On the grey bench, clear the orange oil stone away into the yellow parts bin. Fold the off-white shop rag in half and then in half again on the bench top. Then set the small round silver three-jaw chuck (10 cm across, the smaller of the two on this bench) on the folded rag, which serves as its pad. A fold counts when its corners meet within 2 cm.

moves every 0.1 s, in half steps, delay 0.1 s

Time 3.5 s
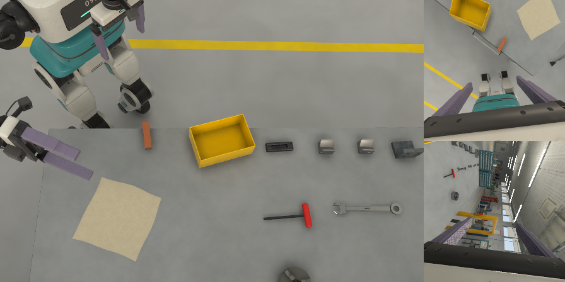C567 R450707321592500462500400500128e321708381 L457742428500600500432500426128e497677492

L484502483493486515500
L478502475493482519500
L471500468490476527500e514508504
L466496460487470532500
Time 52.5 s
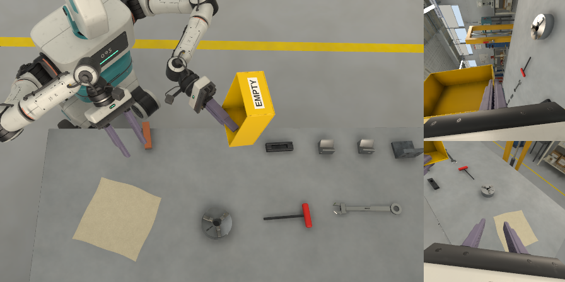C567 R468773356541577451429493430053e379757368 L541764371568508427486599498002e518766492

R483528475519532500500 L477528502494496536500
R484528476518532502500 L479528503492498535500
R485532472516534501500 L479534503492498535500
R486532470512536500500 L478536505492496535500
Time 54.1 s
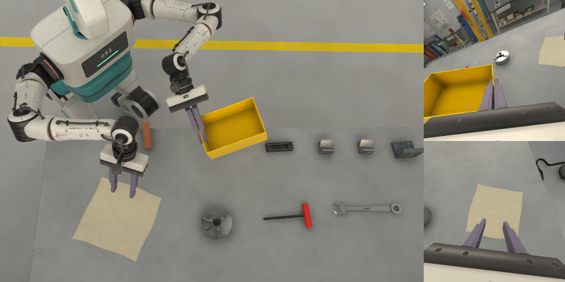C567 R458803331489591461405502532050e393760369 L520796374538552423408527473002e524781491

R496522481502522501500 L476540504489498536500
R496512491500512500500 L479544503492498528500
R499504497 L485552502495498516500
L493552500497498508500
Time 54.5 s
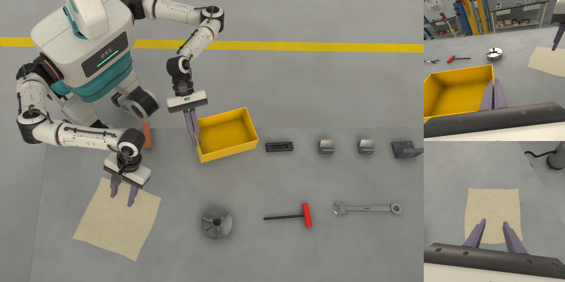C567 R457807327482592464411501546050e398763369 L515806375526554420405502470002e527789494

L497542501
R500500500 L499526502
L500514500
L501508498
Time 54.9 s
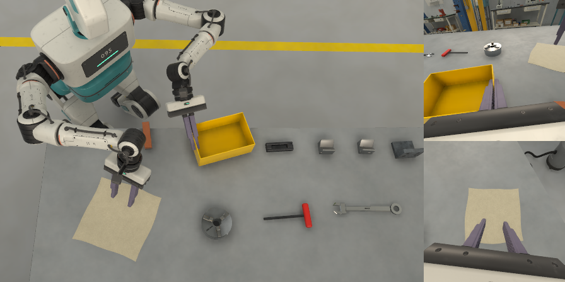C567 R457807327482592464411501546050e398763369 L514814375525554420405499469002e528795495

L500502500
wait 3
L500500500500500500527
hold
hold
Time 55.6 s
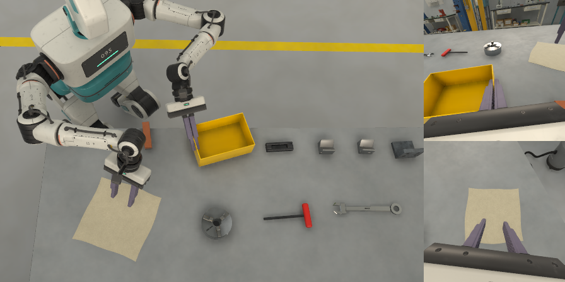C567 R457807327482592464411501545050e398763369 L515815375526554420405500469002e528795495

hold
hold
hold
hold
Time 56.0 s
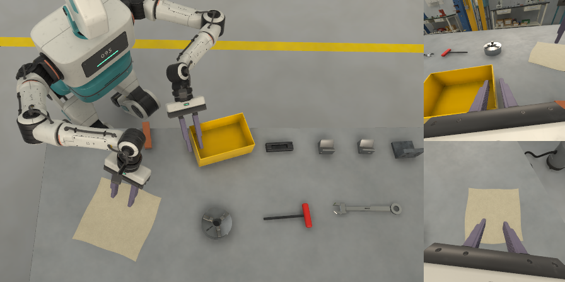C567 R457807327482592464411501545050e398763369 L515815375526554420405500469029e528795495

hold
R500498500 L500496500
R500488500e502486501 L500488500e499482502
R500474500e502472501 L500476500e501470503
R500464500e502462501 L500464500e502462501
R500456500e503458502 L500456500e500458500
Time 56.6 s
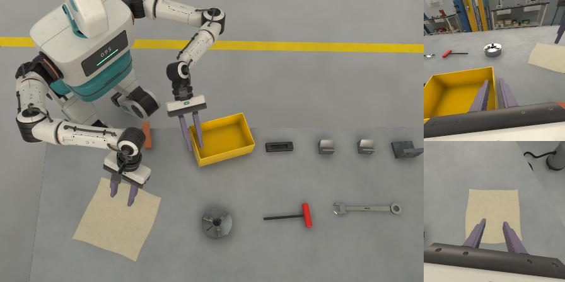C567 R457804327482592464411501546050e398760369 L515811375526554420405500469029e528791495

R500448500e505458503 L500450500e498456499
R500456500e503460502 L500456500e500460500
R500462500e502462501 L500462500e500464500
R500466500e501464498 L500466500e500466500
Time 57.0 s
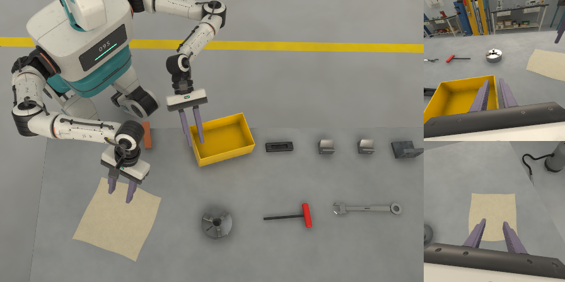C567 R457794327482592464411501545050e399751369 L515801375526554420405500469029e528782495

R500462500e501464498 L500462500e500462500
R500464500e501462498 L500464500e500462500
R500462500e500460500 L500462500e500462500
R500462500e500460500 L500462500e500462500
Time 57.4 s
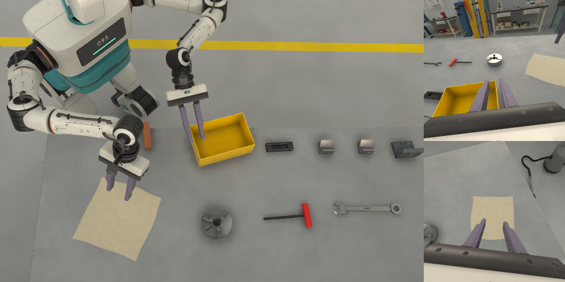C567 R457786327482592464411501545050e399743369 L515793375526554420405500469029e528774495

R500462500e500462500 L500460500e500460500
R500462500e500462500 L500462500e500462500
R500462500e500462500 L500462500e500462500
R500462500e501462498 L500464500e500464500
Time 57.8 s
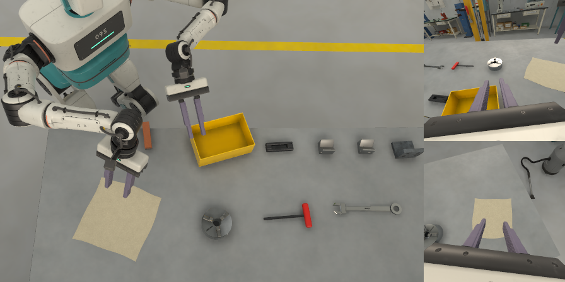C567 R457777327482592464411501545050e399734369 L515784375526554420405500469029e528765495

R500462500e501462498 L500462500e500462500
R500466500e500462500 L500464500e502462501
R500474500e498466496 L500474500e502468501
R500486500e498478496 L500488500e502480501
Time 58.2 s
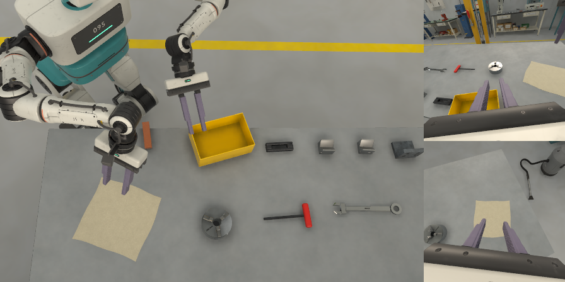C567 R457769327482592464411501546050e399726369 L515776375526554420405500469029e528757495

hold
hold
hold
hold
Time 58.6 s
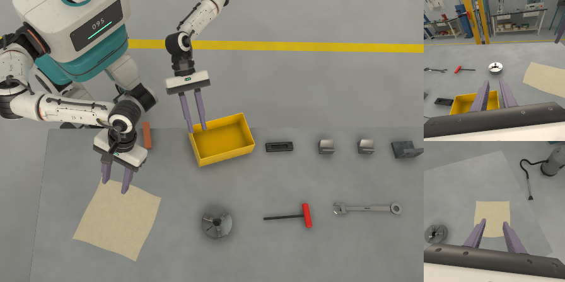C567 R457767327482592464411501546050e398723369 L515775375526554420405500469029e528754495

L497500501500500500503
L488508504506502501500
L476520509512502503509
L456534515521504504500
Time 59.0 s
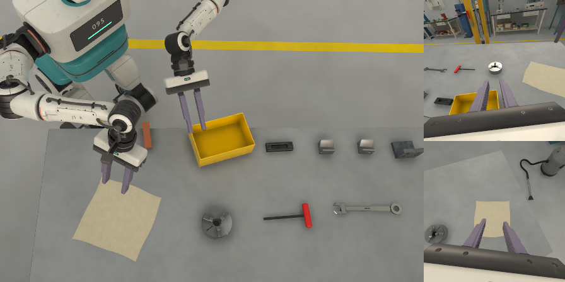C567 R457767327482592464411501545050e398723369 L513776375525556421405500470032e528754495

L440546521527504505507
L434550523532504506500
L433552524534506507507
L432552526532506508500
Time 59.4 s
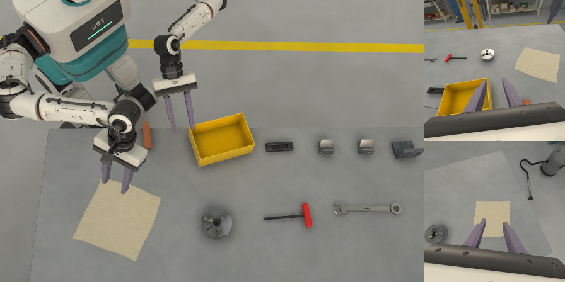C567 R457767327482591464411501545050e398723369 L502785379521571432404502473045e525752488

L432552526532506508500e478492460
L432552526532506508500e474492458
L432550526531508507500
L432548526531508507500
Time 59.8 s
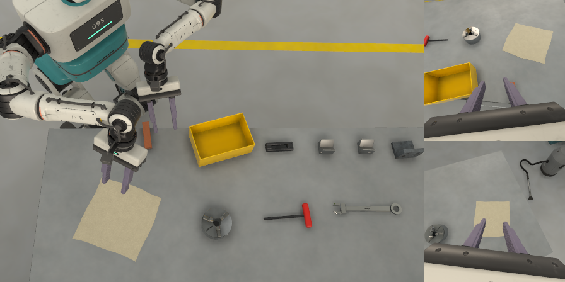C567 R457767327482591464411501545050e398723369 L487797385513586451403502478052e520751479

L436546524530506509503
L451536519524504508500
L468524513516504505500
L484510507
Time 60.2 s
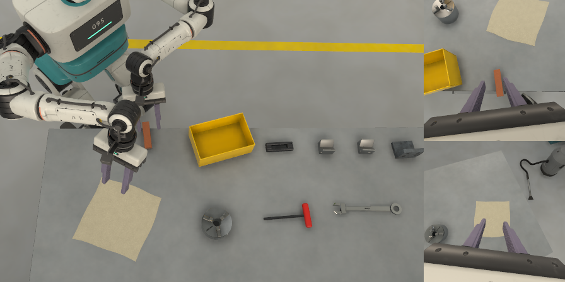C567 R457767327482592464411501545050e398723369 L473806390506595470401501483052e514753470

hold
L500500500
hold
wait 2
L501512498500500500497
